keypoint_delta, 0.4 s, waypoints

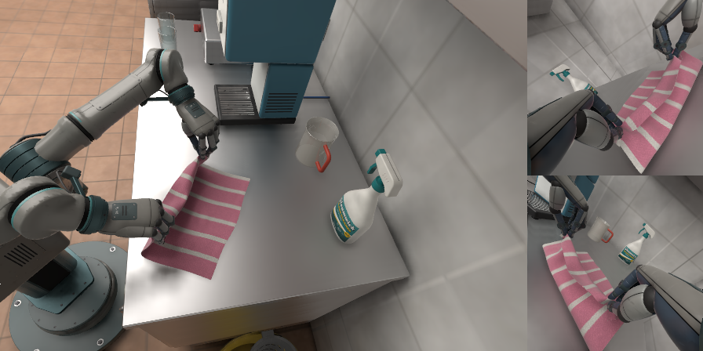R -136 582 259, 21 97 9, 95 -23 23, 0, tips 15 47 122, 21 60 122, 4 59 123, -13 53 120, -28 56 107. L -70 583 470, 14 97 -18, -74 22 63, 0, tips 15 -44 121, 21 -57 122, 4 -56 122, -12 -51 119, -28 -53 107. Camera 1572, 13 81 58, 99 -16 0

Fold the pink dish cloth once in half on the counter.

R501505501504500496504500497t502516493i499491498m500497499l500500500 L503504495501500509501501508t502486494i499509497m500502499r500500500
